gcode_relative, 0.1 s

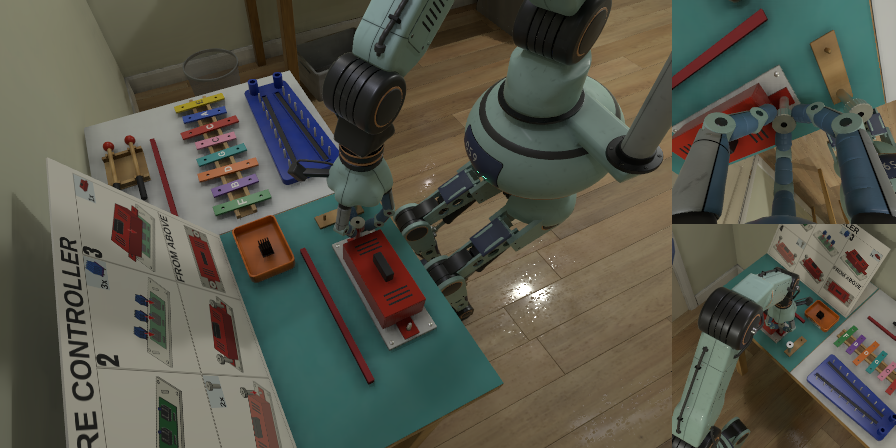R 411 179 867, 0 0 -100, -80 -60 -1, 19, tips 0 -17 147, 15 9 146, -16 8 146. Camera 573 556 1420, -19 -56 -81, -94 33 -1

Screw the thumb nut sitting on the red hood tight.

G91 G1 X0.0 Y0.0 Z0.0 A0.0 B0.0 C0.0 S5.9
M100 (thumb) 0.0 -5.1 2.0
M100 (index) 5.1 3.0 2.0
M100 (middle) -5.0 4.0 2.0
